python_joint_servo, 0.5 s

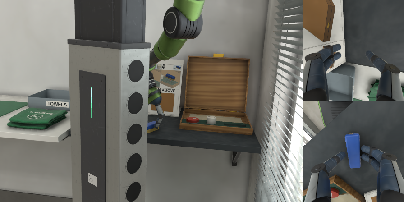R joints -74 14 49 -14 -101 -19, 206 110 32, 0 0 -100, -8 100 0, 38, tips 0 -28 145, 12 27 146, -12 27 146. L joints 45 -16 94 -8 -106 -15, 244 400 86, 17 12 -98, -85 -48 -20, 59, tips 0 39 145, 12 -38 147, -12 -38 147. Torso joints 833. Base. Camera -748 -755 429, 72 65 -23, 68 -74 3
right.servo_j([-1.283, 0.248, 0.863, -0.243, -1.771, -0.337])
right.gripper.move(0.038)
right.move_thumb(0.000, -0.028, 0.145)
right.move_index(0.012, 0.027, 0.146)
right.move_middle(-0.012, 0.027, 0.146)
left.servo_j([0.788, -0.274, 1.647, -0.147, -1.843, -0.270])
left.gripper.move(0.059)
left.move_thumb(0.000, 0.039, 0.145)
left.move_index(0.012, -0.038, 0.147)
left.move_middle(-0.012, -0.038, 0.147)
torso.move(0.833)
base.move(0.000, 0.000, 0.000)

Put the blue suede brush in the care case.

right.gripper.move(0.023)
right.move_thumb(0.000, -0.021, 0.145)
right.move_index(0.012, 0.021, 0.146)
right.move_middle(-0.012, 0.020, 0.146)
left.move_middle(-0.012, -0.037, 0.147)
